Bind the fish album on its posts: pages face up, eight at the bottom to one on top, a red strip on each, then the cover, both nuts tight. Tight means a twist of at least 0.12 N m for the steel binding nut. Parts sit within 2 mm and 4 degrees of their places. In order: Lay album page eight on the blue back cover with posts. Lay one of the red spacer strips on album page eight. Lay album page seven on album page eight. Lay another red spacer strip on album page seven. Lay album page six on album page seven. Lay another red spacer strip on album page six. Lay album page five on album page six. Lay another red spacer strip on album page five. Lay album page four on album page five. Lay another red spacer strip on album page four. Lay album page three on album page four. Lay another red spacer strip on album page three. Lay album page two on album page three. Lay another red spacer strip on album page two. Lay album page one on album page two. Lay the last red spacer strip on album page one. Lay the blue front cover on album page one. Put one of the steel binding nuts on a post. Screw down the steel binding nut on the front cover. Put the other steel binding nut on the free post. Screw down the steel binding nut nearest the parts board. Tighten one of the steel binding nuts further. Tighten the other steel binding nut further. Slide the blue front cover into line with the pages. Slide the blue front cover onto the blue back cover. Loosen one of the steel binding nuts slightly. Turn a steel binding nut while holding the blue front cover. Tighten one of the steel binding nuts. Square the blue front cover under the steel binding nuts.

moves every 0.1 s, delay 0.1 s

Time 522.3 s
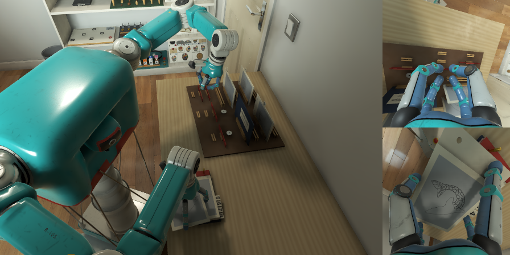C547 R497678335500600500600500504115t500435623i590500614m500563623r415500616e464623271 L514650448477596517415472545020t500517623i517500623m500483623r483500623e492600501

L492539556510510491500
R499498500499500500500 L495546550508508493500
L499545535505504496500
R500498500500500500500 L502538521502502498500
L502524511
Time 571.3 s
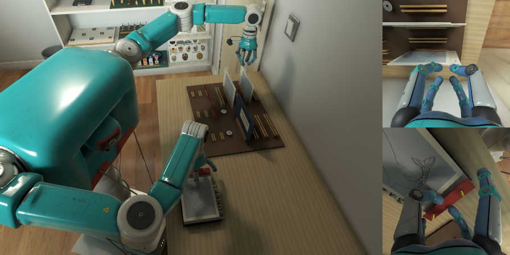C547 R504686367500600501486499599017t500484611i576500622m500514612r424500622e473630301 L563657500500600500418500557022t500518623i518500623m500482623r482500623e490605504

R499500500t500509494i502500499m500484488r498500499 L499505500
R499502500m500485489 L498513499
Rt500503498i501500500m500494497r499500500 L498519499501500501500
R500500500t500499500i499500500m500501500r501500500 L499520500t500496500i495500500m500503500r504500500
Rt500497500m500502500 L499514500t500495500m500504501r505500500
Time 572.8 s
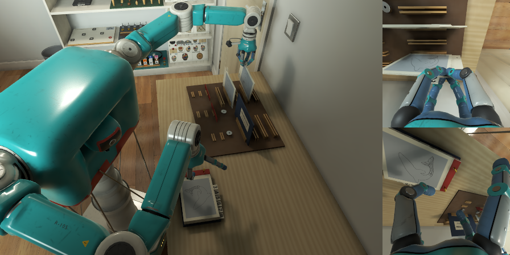C547 R505660359518594529527467591069t500461620i594500609m500542622r406500610e469626282 L562656500499600501418499557003t500507622i508500623m500491623r491500622e489606504

R500462481521531493500t500472502m500526501 L495442500t500479484e502481495
R503465484521531493500 L495443497e504482493
R506471488520529494500 L494450492499499501500e505486492
R508481493516522495500t500496499m500503499 L491466479498498504500
R508491498511515497500 L488482466497497506500
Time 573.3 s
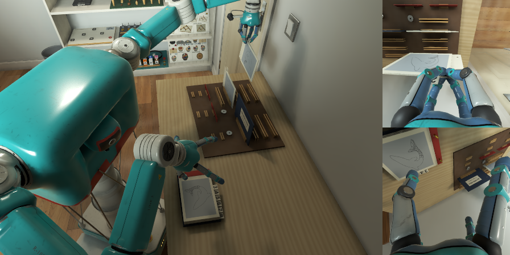C547 R508642351550575544560434545126t500428624i596500609m500572623r404500608e459630266 L559627497498600500417499556002t500507622i507500623m500491623r492500622e491597501

R506497501506508498500 L485495456497495507500
R502499502 L483501451496495508500e502499497
L482504449496495509500e504498495
L482504448496494509500e506502494
L482504449495494509500e507500493
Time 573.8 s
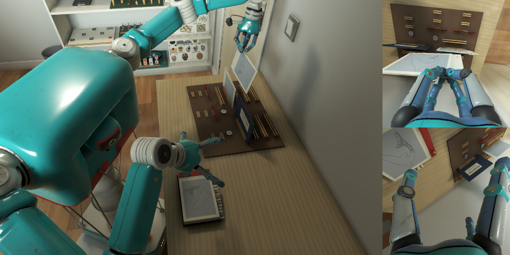C547 R510641351556570544562429533126t500427623i596500609m500573623r404500608e458634266 L550627471484599493413489549002t500507622i507500623m500491623r492500622e493596499

L482504449495495509500e509500491
L482504449496495509500e511501489
L482504449496494508500
L482504449495494508500
L482504449495494509500
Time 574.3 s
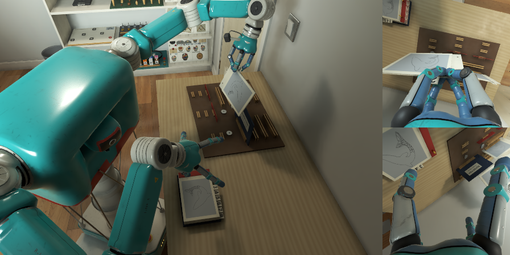C547 R510641351556570544562429534126t500427623i596500609m500573623r404500608e458634266 L541630442470594483411479540002t500507622i507500623m500491623r492500622e499596493

L483504449496494509500
L483504449496495508500
L482504449495495508500
L482504449495494509500t500480485i468500471r530500475e514505479
L482504449496494509500
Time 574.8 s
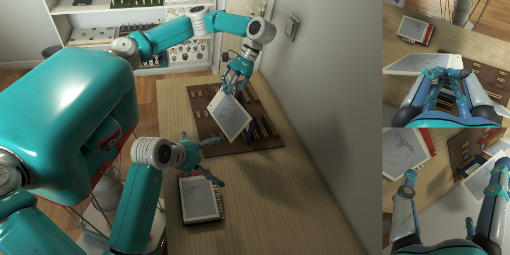C547 R510641351556570544562429534126t500427623i596500609m500573623r404500608e458634266 L531633413458586472412467533002t500507622i507500623m500491623r492500622e507601484

L482503449496495508500
L482504449496495508500e514515475
L483504450496494508500
L484504452495494508500
L485503456496495507500
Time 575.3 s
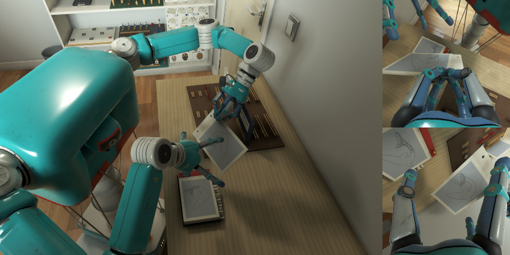C547 R510641351556570544562429534126t500427623i596500609m500573623r404500608e458634266 L521636384448576462415455526002t500507622i507500623m500491623r492500622e515607469

L488502468497497505500
L492501480498498503500
L496500492
hold
hold
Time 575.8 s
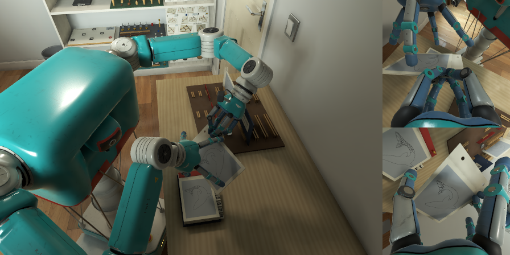C547 R510641351556570544562429534126t500427623i596500609m500573623r404500608e458634266 L517638371445571457417450524002t500507622i507500623m500491623r492500622e518611460

L499498500
hold
R502500501499500501500
R507502502499499502500
R511505504499499502500
R512509505499499502500 Lt500480486i468500470m500532471r530500476
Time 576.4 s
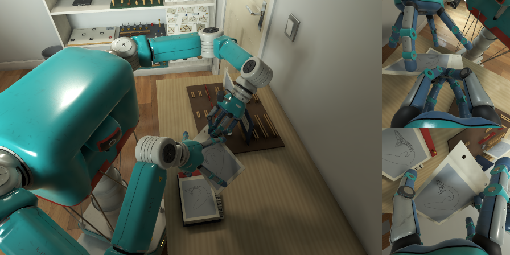C547 R512642351554572544563431535126t500427623i596500609m500573623r404500608e459633267 L517637371445571456417450524002t500507622i507500623m500491623r492500622e518611460

R510509506499499501500t500506500m500494500
R506506505
R503502503t500505500m500495500
Rt500504500m500495500
R499499501t500504500m500495500
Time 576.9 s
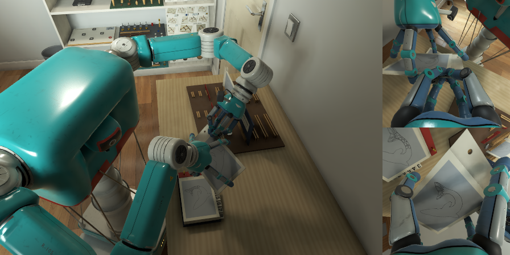C547 R517646353553573543564432536120t500433623i596500609m500566623r404500608e460635270 L517637371445571457417450524002t500507622i507500623m500491623r492500622e518611460

Rm500495500
Rt500503500m500495500
Rt500503500m500501500
Rt500500501m500497501
Rt500502501i498500501m500492502r502500502
Ri496500503r503500503
Rt500504500i496500503m500492501r504500504
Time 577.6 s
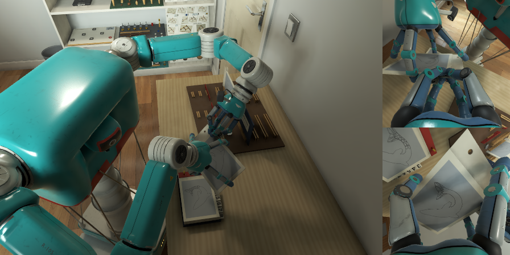C547 R517646354553573543564432536113t500437624i595500609m500563623r404500609e461635270 L517637371445571457417450525002t500507622i507500623m500491623r492500622e518611460

R499499500i495500504r505500504
Ri495500504r505500504
Ri495500504
Ri495500503r504500503 Lt500490494i481500487m500519487r517500490
Lt500499500i499500500m500501500r501500500
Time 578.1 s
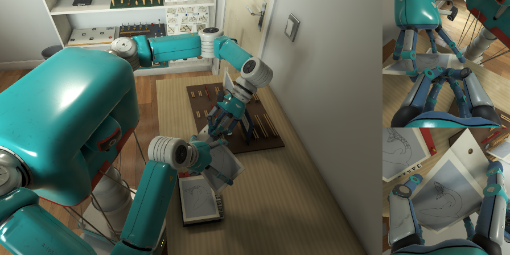C547 R517646354553573543564432536111t500437623i589500614m500562623r410500613e461635270 L517637371445571457417450525002t500507622i507500623m500491623r492500622e518611460

Lt500501500i502500500m500499500r499500500
Lt500502500i503500500m500497500r497500500
Lt500503499i503500499m500497499r497500499
Lt500508499i509500499m500492499r492500499
Lt500510500i510500500m500492500r491500500
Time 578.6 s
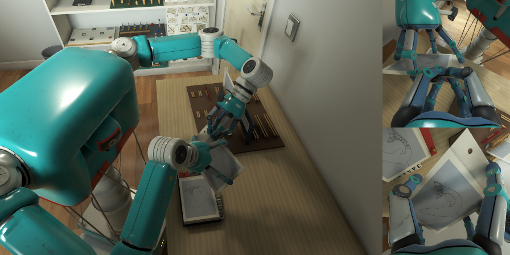C547 R516646354553573543564432536111t500437623i587500616m500561623r411500615e460635270 L517637371445571456417450524009t500510622i511500623m500488623r488500623e518611460

Lt500507501i507500500m500493500
Lt500503501m500497500r497500501
Lt500500501r500500501
L502496502m500501500
L505491506
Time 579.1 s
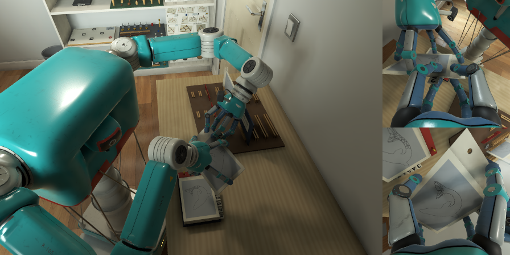C547 R517646353553573543564432536112t500437623i586500616m500561623r412500615e460635270 L517637371445571456417450525025t500519623i519500623m500481623r480500623e518611460

L511484514501501499500
L518479526503503497500
R497501499499501502500 L518485538507507493500
R495505496497503505500 L512501549512512489500e494484515
R491513492494507511500 L505514553516515486500t500498499i498500499m500502499r503500499e492485519
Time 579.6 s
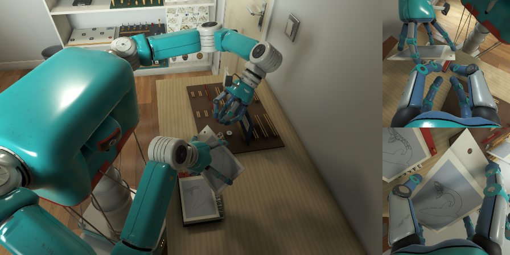C547 R516647353552574543565433536112t500437623i586500616m500561623r412500615e461635270 L524631382446576463416453526024t500519623i519500623m500481623r481500623e517606463

R485522487490510518500 L499523554518516484500t500492497i490500496m500510496r512500495
R481528483488512522500 L496528554518517484500t500497499i497500499m500503499r504500498
R481530481487514524500 L496529554518517484500t500493497i490500496m500511496r511500495
R480532482487514524500 L497534554518517484500t500501501i502500501m500498501r498500501
R481534483487513523500e504500509 L498542555518516484500t500496499i494500498m500506498r506500498
